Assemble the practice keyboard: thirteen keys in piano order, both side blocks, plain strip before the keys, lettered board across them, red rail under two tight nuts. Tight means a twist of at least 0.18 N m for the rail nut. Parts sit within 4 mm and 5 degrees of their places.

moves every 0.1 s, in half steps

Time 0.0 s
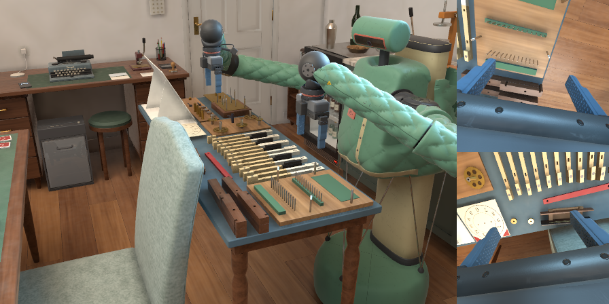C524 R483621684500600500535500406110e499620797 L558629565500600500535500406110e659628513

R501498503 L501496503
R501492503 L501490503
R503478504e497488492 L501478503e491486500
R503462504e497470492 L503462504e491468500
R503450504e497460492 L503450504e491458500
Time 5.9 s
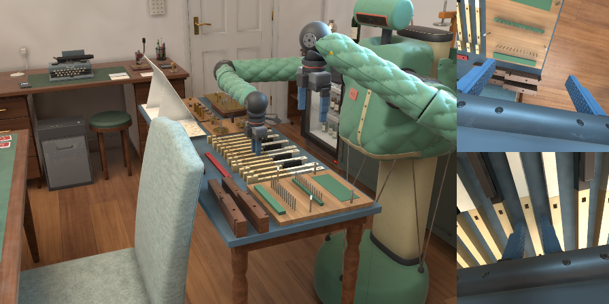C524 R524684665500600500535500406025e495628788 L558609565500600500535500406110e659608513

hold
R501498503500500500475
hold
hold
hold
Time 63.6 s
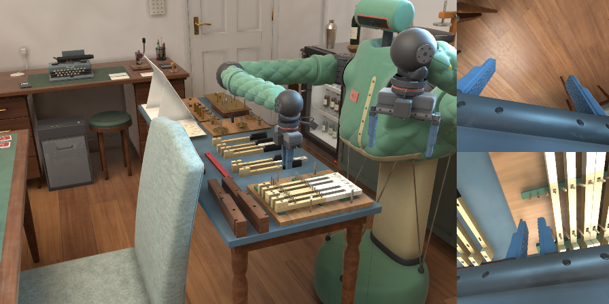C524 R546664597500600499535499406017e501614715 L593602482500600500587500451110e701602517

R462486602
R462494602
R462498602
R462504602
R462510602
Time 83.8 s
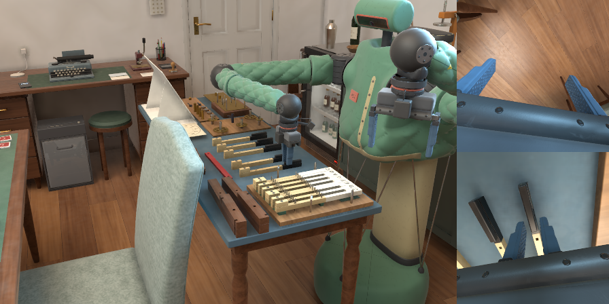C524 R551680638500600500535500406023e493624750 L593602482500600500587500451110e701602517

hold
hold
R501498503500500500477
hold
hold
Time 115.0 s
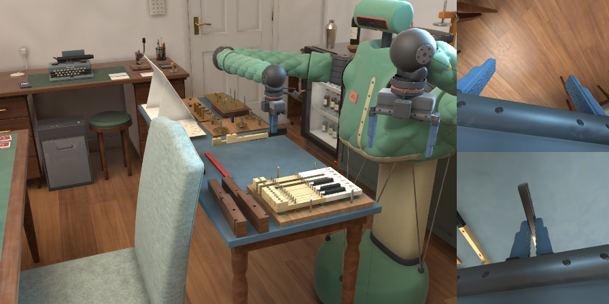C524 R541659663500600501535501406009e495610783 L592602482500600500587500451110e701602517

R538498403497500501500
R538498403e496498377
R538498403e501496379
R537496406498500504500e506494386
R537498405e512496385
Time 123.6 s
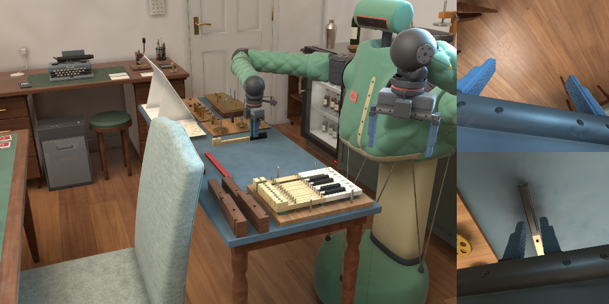C524 R524681712500600500535500406023e517624838 L593602482500600500587500451110e701602517

hold
R501498503500500500477
hold
hold
hold
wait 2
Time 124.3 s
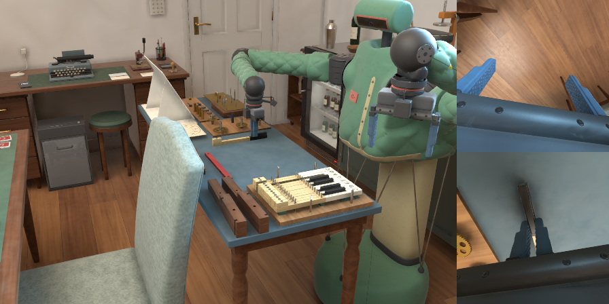C524 R524681712500600500535500406009e517624838 L593602482500600500587500451110e701602517

R502486501
R503470499
R505444494
R509424482e482464473
R516420459
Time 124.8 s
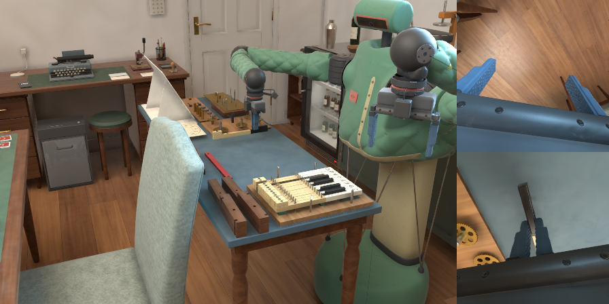C524 R525670710500600500536500407009e515619836 L593602482500600500587500451110e701602517

R523428438
R529450421
R533472409e446480385
R536488404e450484378
R537494406497500501500e459488378
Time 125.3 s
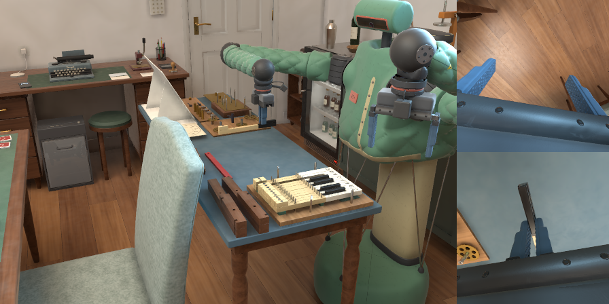C524 R532659688500600501535501406009e502611809 L592602482500600500587500451110e701602517

R537498406
R537498406
R538498403499500502500
R537498402e481494374
R537498402e488492379
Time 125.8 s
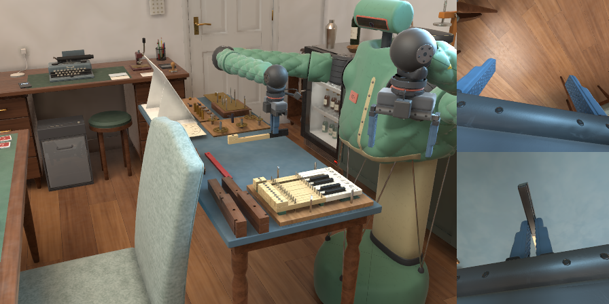C524 R541659663499600500535501406009e494609776 L593602482500600500587500451110e701602517

R537496406497500501500
R537496405
R537498405
R537498402
R535496405e515494391
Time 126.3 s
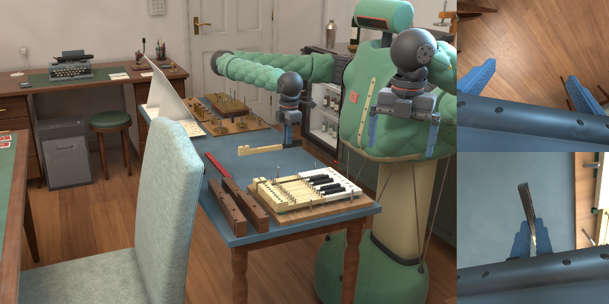C524 R551659633499600500535501406009e494608745 L593602482500600500587500451110e701602517

R537496406
R537496405498500504500
R536498404
R534500407
R531506417
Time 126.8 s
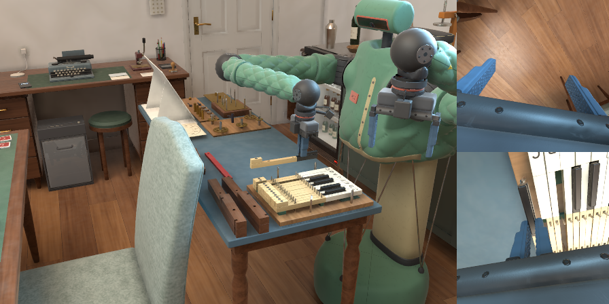C524 R560659609498600500535501406009e501606717 L593602482500600500587500451110e701602517

R527512429497500501500
R516516459
R508518484
R501512498
hold
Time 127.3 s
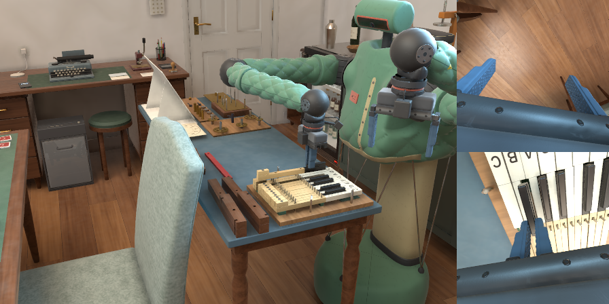C524 R564664595497600499535500406009e505609707 L593602482500600500587500451110e701602517

hold
hold
hold
R501498503
R501502503
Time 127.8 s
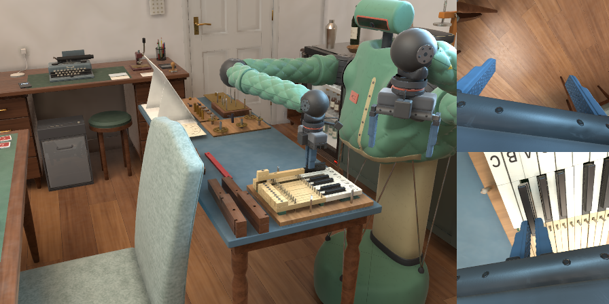C524 R564664595498600499535500406009e505609706 L593602482500600500587500451110e701602517

R501506503
R501508503
R501508503
R501506503501500498500
R501502503501500494500
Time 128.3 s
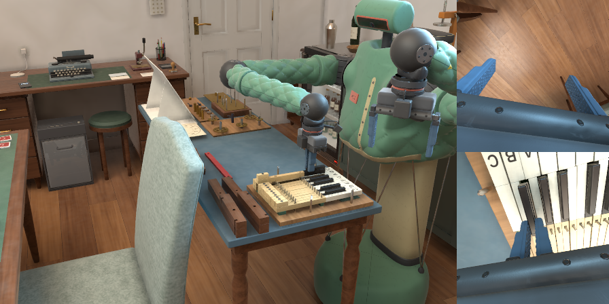C524 R564667595498600500535500406009e504610706 L593602482500600500587500451110e701602517

R499502502501500494500
R499504502503500495500
R501504503502500496500
R502506501
R501508503
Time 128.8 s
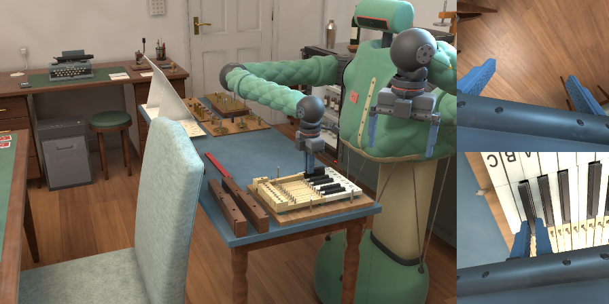C524 R564669595503600501535500406009e504613707 L593602482500600500587500451110e701602517

R501508503
R501506503
R501506503499500502500
R503508504498500504500
R503508504497500505500
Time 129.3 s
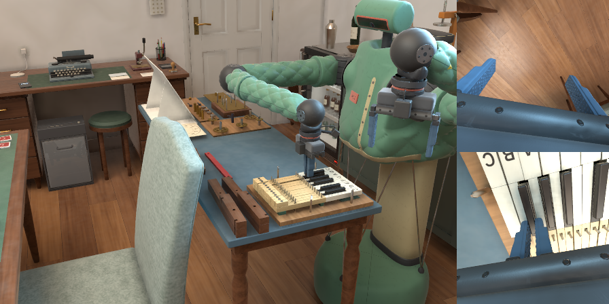C524 R564672595502600501535500406009e504615707 L593602482500600500587500451110e701602517

R501506503
R501500503499500502500
hold
hold
hold
R502498501500500500514
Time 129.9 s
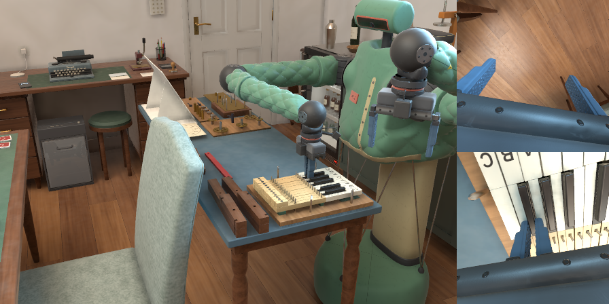C524 R564673595500600500535500406009e504615707 L593602482500600500587500451110e701602517

R502498501500500500506
hold
R501496503
R501490503
R501478503
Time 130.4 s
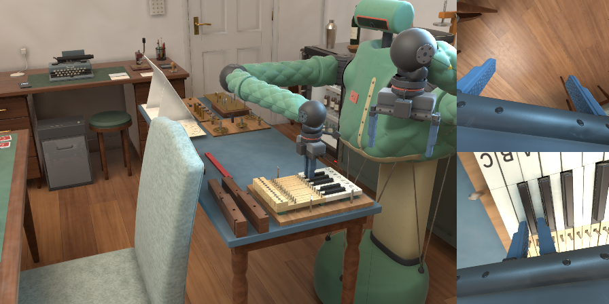C524 R564672595500600500535500406015e504614706 L593602482500600500587500451110e701602517

R491462495499508502500
R474448485499522502500
R454450472500540500529
R439468462500554500500
R430484453500560500500
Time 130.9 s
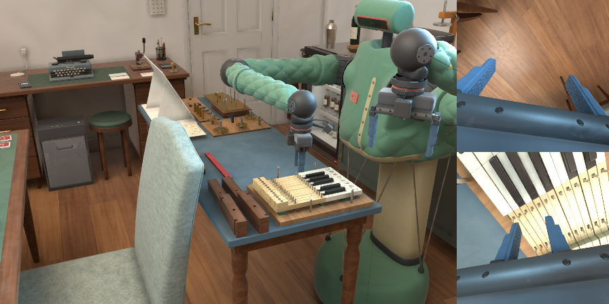C524 R553662588500600500502500400044e505608706 L593602482500600500587500451110e701602517

R426492451500564500500
R430496453498564499500
R428496452497564501500
R427496454499564502500
R426496451499564502500
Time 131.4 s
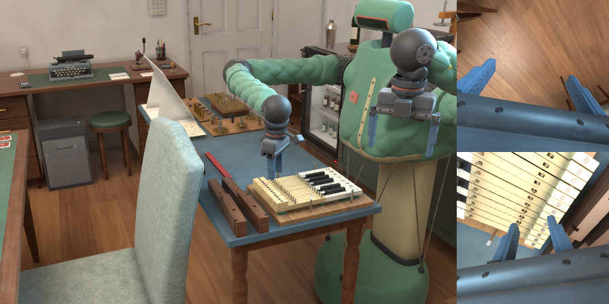C524 R534662575500600501450501414044e508608700 L593602482500600500587500451110e701602517

R426498451499564502500
R426500451499564502500
R433504455499560502500
R436510458497556501500
R455516470497542501500
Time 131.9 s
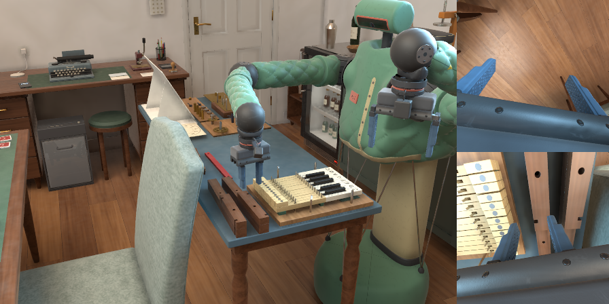C524 R513664561501600500409501459044e513609690 L593602482500600500587500451110e701602517

R478520486499522502500
R495516497
R499506502
R501498503499500502500
hold
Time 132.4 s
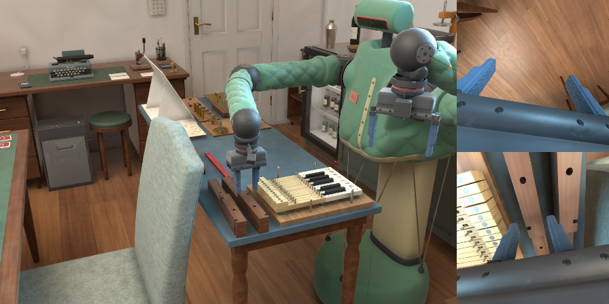C524 R511667560500600500406500465044e515610688 L593602482500600500587500451110e701602517

hold
R501506503
R501516503
R501524503
R501526503
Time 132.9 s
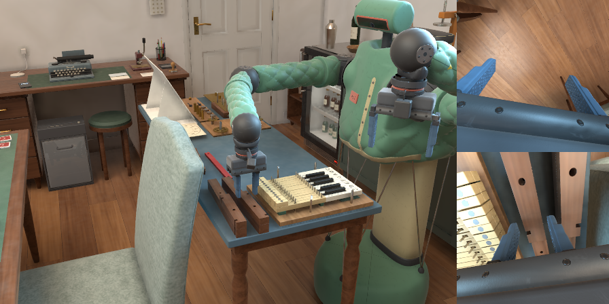C524 R511671560500600500406500465044e514612688 L593602482500600500587500451110e701602517

R501524503
R501518503
hold
R503500504
R503496504500500500460
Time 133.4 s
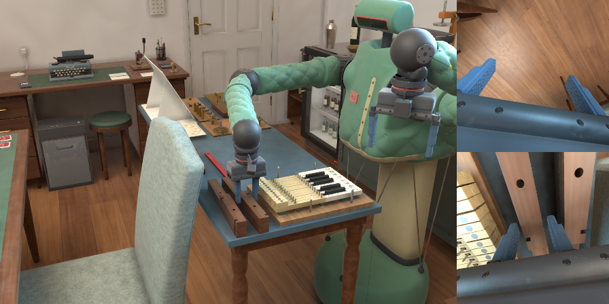C524 R511675560500600500406500465044e514615688 L593602482500600500587500451110e701602517

R501496503500500500460
R502496501500500500460
hold
hold
hold
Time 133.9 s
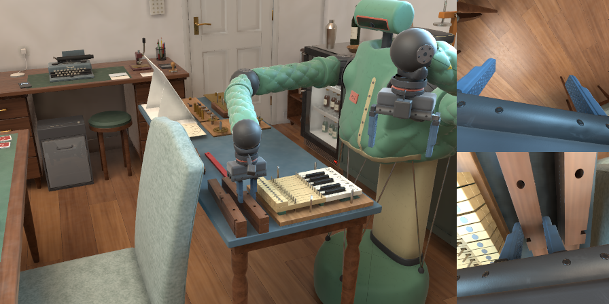C524 R511675560500600500406500465031e515615687 L593602482500600500587500451110e701602517

R500496504498500499490
R501496503498500499490
R501496503500500500490
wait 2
R503484504
R503468504
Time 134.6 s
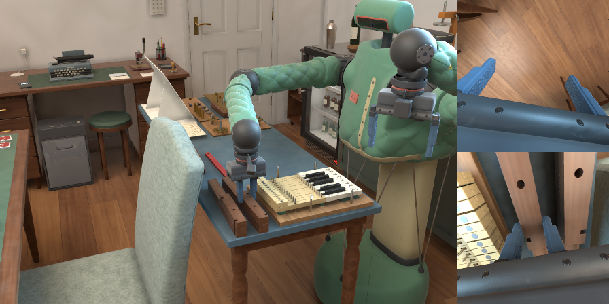C524 R511675560500600500406500465031e514614688 L593602482500600500587500451110e701602517

R508440506500496500500
R517418511500490500500
R536408523499476502500
R557408534500462500500
R578430540500450500500
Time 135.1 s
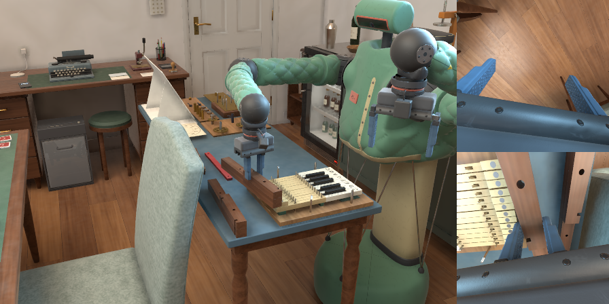C524 R519655564499600500414499449031e513604692 L593602482500600500587500451110e701602517

R590460539501444498500
R597482534501438498500
R595494526501438498500
R596496513500438500500
R597496503500436500500
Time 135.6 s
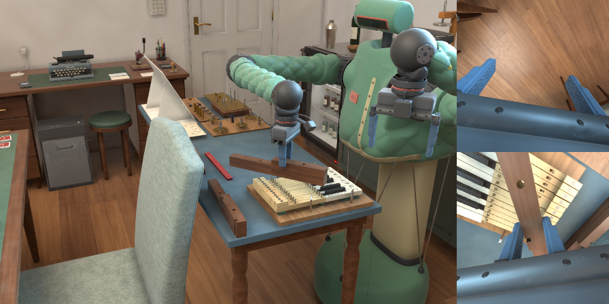C524 R544650571500600499456499410031e512602694 L593602482500600500587500451110e701602517

R595496490502438501500
R594496478500440500500
R593498467500440500500
R592500460500438500500
R580504462500448500500
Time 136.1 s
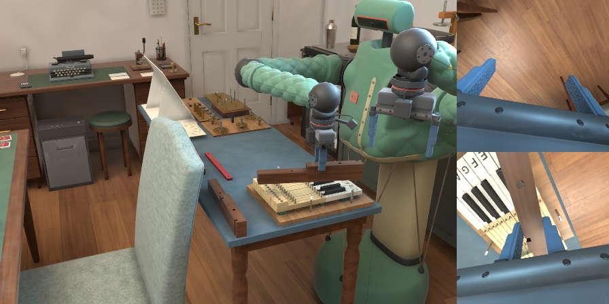C524 R569651563500600500513500401031e521603680 L593602482500600500587500451110e701602517

R569510466500456500500
R540516480500474500500
R519518494500488500500
R504508502
hold
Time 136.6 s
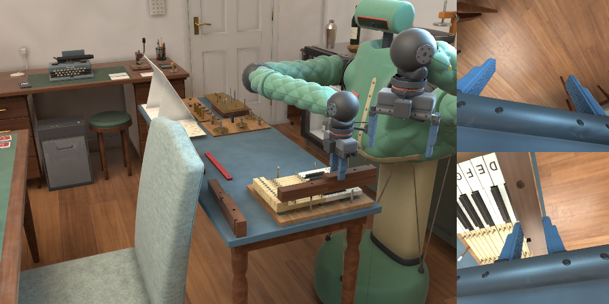C524 R579655558500600501535501406031e526606673 L592602482500600500587500451110e701601517

hold
R502496501
hold
hold
R500496504
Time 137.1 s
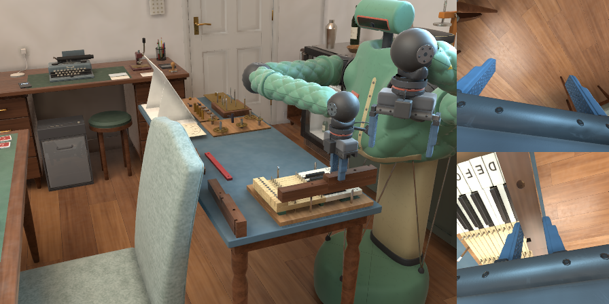C524 R579655557500600501535501406031e526606673 L593602482500600500587500451110e701602517

R500500504497500501500
R501504503
R502504501502500501500
R502504501504500502500
R503506499505500503500
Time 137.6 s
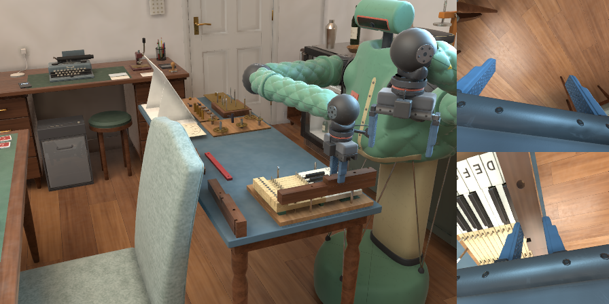C524 R579658557499600502535502406031e527606672 L593602482500600500587500451110e701602517

R502506501505500503500
R502504501505500503500
R501504503
R501506503
R501506503
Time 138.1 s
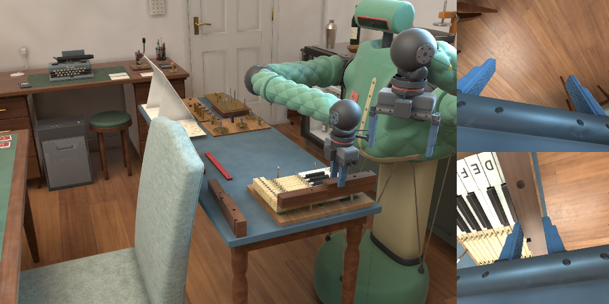C524 R579660557498600505535505407031e528607671 L593602482500600500587500451110e701601517

R501504503496500498500
R500504504492500498500
R500506504490500497500
R500506504
R501506503498500499500
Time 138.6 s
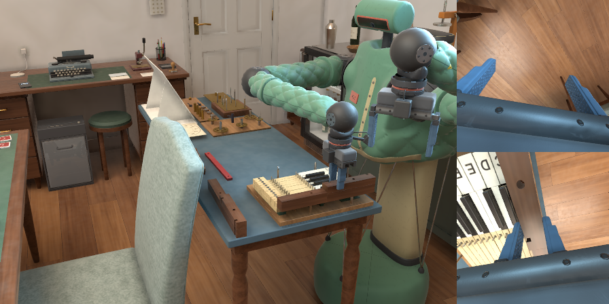C524 R578663557500600500535500406031e526610673 L593602482500600500587500451110e701602517

R501506503
R501506503
R501506503
R501506503
R501506503
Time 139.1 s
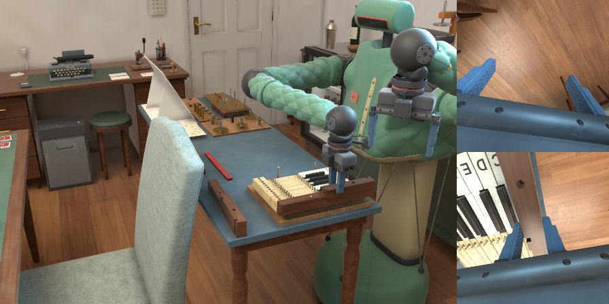C524 R578666557500600500535500406031e526611673 L593602482500600500587500451110e701602517

R501506503
R501506503
R501506503
R502506501
R502506501
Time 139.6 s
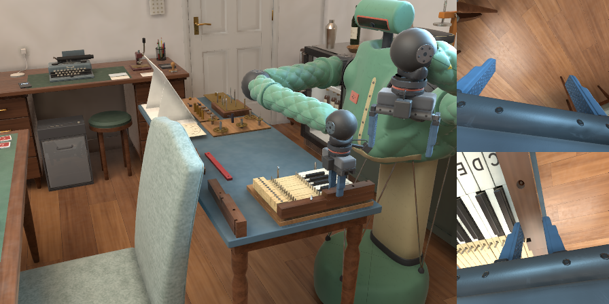C524 R578669557500600500536500407031e526613673 L593602482500600500587500451110e701602517

R502506501
R502506501
R502502501
hold
R502498501
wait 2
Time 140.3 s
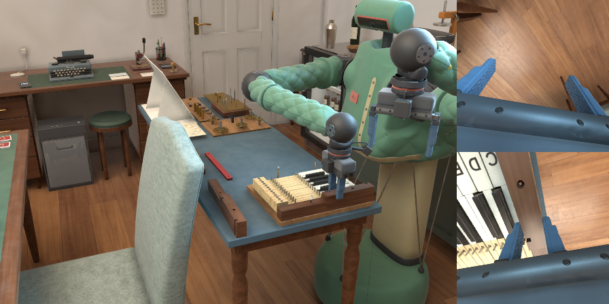C524 R578671557500600500535500407031e526614673 L593602482500600500587500451110e701602517

R502498501498500499514
R502498501498500499505
hold
hold
R503492504
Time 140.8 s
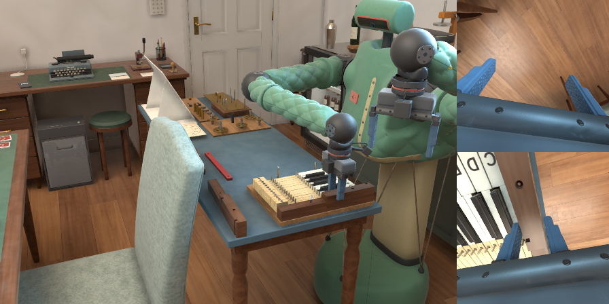C524 R579671557500600500535500407036e526614673 L593602482500600500587500451110e701602517

R502478505
R495462506500504500500
R483442511500510500500
R460436520500522500500
R427446532500540500500
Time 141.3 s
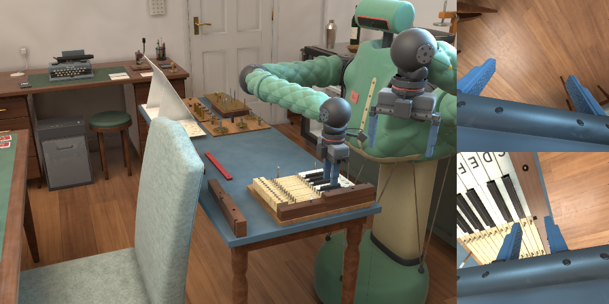C524 R572659560500600500523500403036e523608676 L593602482500600500587500451110e701601517

R404468539500554500508
R392482539500562500500
R391492534500564500500
R386496525500564500500
R393496513500562500500
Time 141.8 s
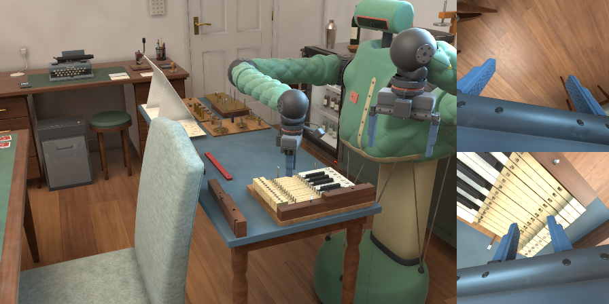C524 R542656569500600500466500406044e513605691 L593602482500600500587500451110e701602517

R392496501500564500500
R389496488500564500500
R393498477499562502500
R390500469501564503500
R395506460499562502500
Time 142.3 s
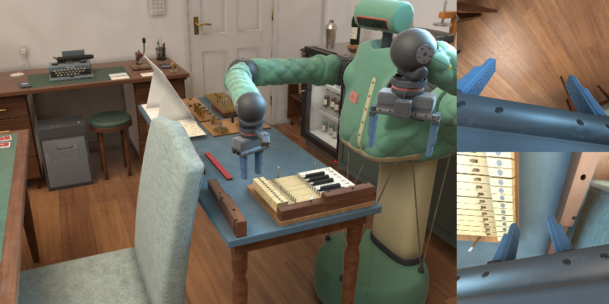C524 R512657563500600501418501443044e513605691 L593602482500600500587500451110e701602517

R405516458499556502500
R424534464499546502500
R451544477499530502500
R476540490499514502500
R496526498
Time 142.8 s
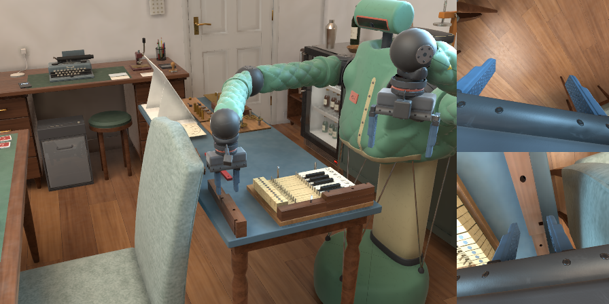C524 R496666556501600501404501470044e519611682 L592602482500600500587500451110e701602517

hold
R503498504499500502500
hold
hold
R502506501
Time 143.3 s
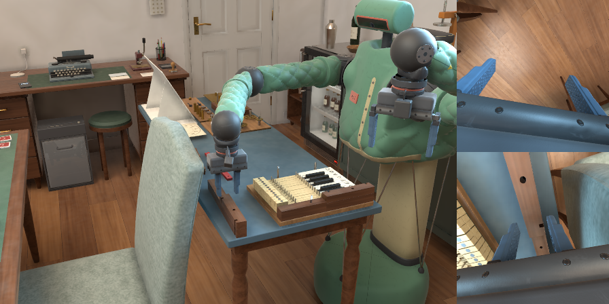C524 R497667556500600500404500470044e518611682 L593602482500600500587500451110e701602517

R502516501
R501524503
R501526503
R501524503
R501518503
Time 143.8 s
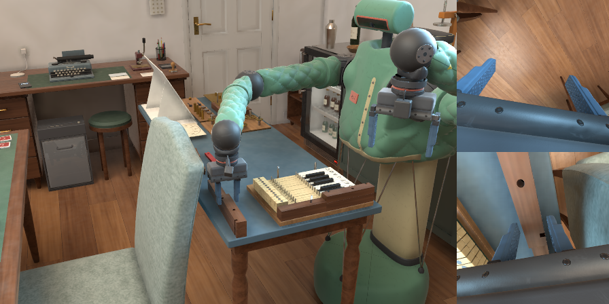C524 R496675556500600500404500470044e519615681 L593602482500600500587500451110e701602517

R501506503
hold
R503496504500500500460
R503496504500500500460
R501496503498500499460
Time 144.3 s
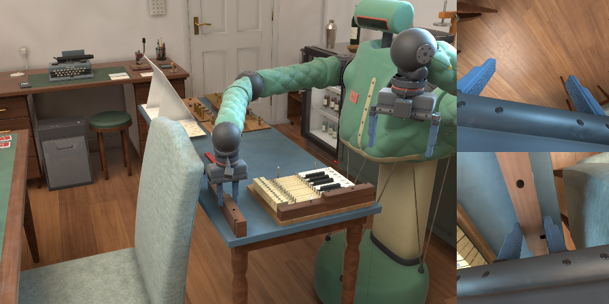C524 R497675556500600500404500470031e518616681 L593602482500600500587500451110e701602517

R501496503498500499466
hold
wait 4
R503484504
R503466504
R507436508500496500500
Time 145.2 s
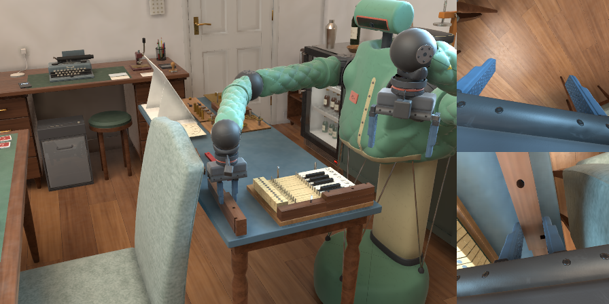C524 R496673556500600500404500470031e518614682 L592602482500600500587500451110e701602517

R517412515500490500500
R533404532500476500500
R551410549500462500500
R567438563500448500500
R582464573502438501500
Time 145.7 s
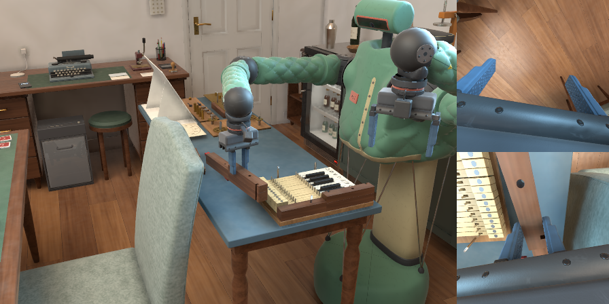C524 R505652563500600499414499450031e512603693 L593602482500600500587500451110e701602517

R584486577503436499500
R588492579501434498500
R586496578501436498500
R588498579501436498500
R590498579503434499500
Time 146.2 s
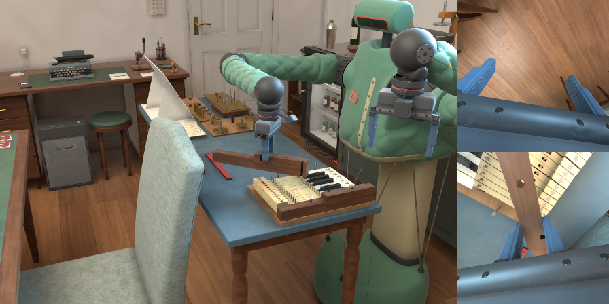C524 R528650583499600499458499409031e504602710 L593602482500600500587500451110e701602517

R588498579503434499500
R588498579501434498500
R585500575501438498500
R577508569503444499500
R563514557502454501500e495512509
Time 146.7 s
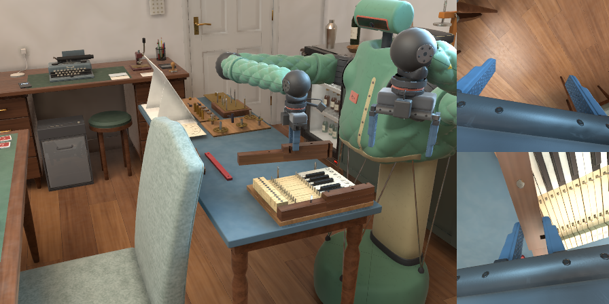C524 R554651605500600500522500402031e500605719 L593602482500600500587500451110e701602517

R540518536500470500500
R518518518501488498500
R507514508501496498500
hold
hold
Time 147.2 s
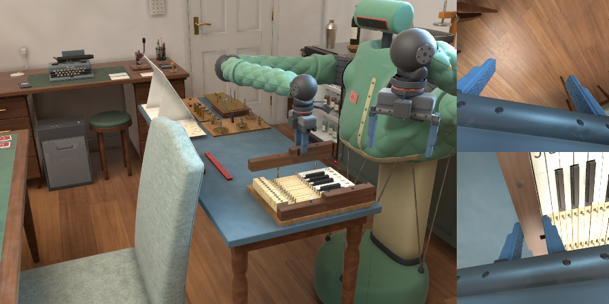C524 R559655610500600500535500406031e499607721 L592602482500600500587500451110e701602517

hold
hold
R501500503
R499504502
R501506503498500499500
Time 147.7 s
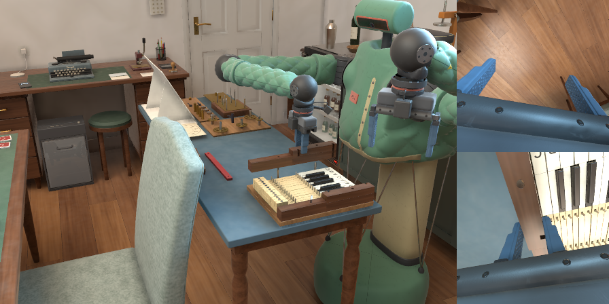C524 R559656610500600500535500406031e499607721 L593602482500600500587500451110e701602517

R501504503496500500500
R500504504494500499500
R500506504495500497500
R499506506495500497500
R500506504
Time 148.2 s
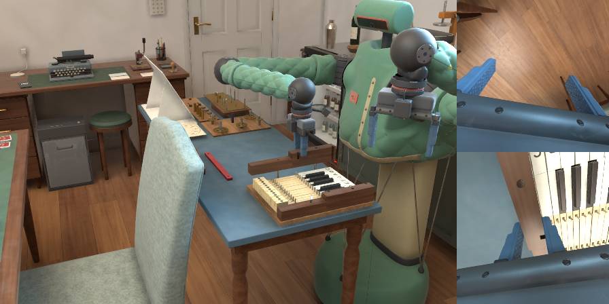C524 R559659610502600496535495407031e498611724 L593602482500600500587500451110e701602517

R501506503
R502506501
R502504501504500502500
R502506501507500504500
R502506501507500504500
